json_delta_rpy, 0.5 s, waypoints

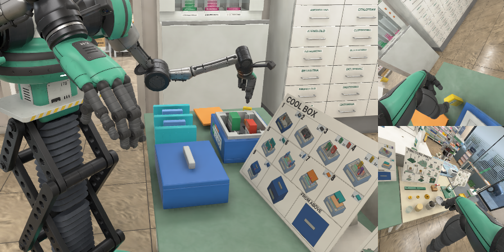R 529 -250 401, 1 0 -100, 100 0 1, 96, tips 15 -12 123, 21 106 124, 4 106 125, -13 107 122, -28 104 102. L 315 685 131, 0 0 -100, 27 -96 0, 20, tips 15 -22 124, 15 -72 125, 6 -43 74, -10 -40 66, -21 -39 60. Base. Camera 922 -587 630, -53 74 -41, 81 59 1

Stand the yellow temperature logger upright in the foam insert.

{"right": {"position": {"x": 0.1, "y": -0.1, "z": -0.1}, "rotation": {"roll": 0.0, "pitch": -0.1, "yaw": 0.0}}, "left": {"position": {"x": -2.5, "y": -1.8, "z": -37.4}, "rotation": {"roll": 0.1, "pitch": -0.5, "yaw": -0.8}, "grip": 0.20, "thumb": {"thumb_x": 0.0, "thumb_y": -2.0, "thumb_z": 0.0}, "index": {"index_x": 0.0, "index_y": 2.0, "index_z": 0.0}, "middle": {"middle_x": -0.1, "middle_y": -0.2, "middle_z": 0.3}, "ring": {"ring_x": -0.7, "ring_y": 0.2, "ring_z": -0.2}, "little": {"little_x": 0.2, "little_y": 0.1, "little_z": 0.0}}}
